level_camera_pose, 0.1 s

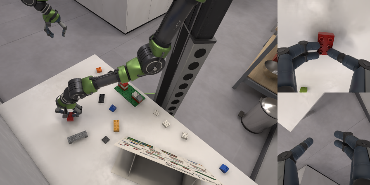R -430 666 906, 1 100 1, -98 1 -18, 46, tips 0 -33 146, 12 31 146, -12 31 146. L -276 831 447, 0 100 0, -100 0 -9, 15, tips 0 16 129, 12 -16 131, -12 -16 131. Base. Camera 1629, 9 80 60, 99 -11 0
R392667477501600501402501482046t500500500i500500500m500500500 L431708362500600500400500491015t500500500i500500500m500500500 B500500500

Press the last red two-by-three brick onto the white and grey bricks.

R393666477501600500402501482046t500500499 L440701368500600500402500518000t500495498i500503499m500503499
